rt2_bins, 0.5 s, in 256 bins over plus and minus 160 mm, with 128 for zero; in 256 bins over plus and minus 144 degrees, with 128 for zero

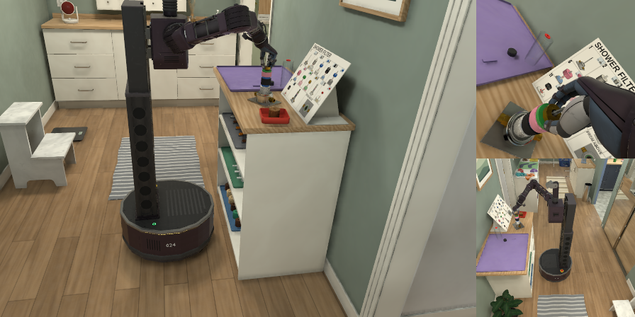R 486 -94 1035, -1 0 -100, 93 38 -1, 24, tips 10 21 104, 20 57 105, 6 59 106, -8 34 48, -18 34 43. Base. Camera -34 -1785 1463, 21 86 -46, 98 -21 5

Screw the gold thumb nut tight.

0 129 128 127 128 128 73 232 131 147 118 126 118 124 128 118 123 127 129 127 128 128 128 128 128 128
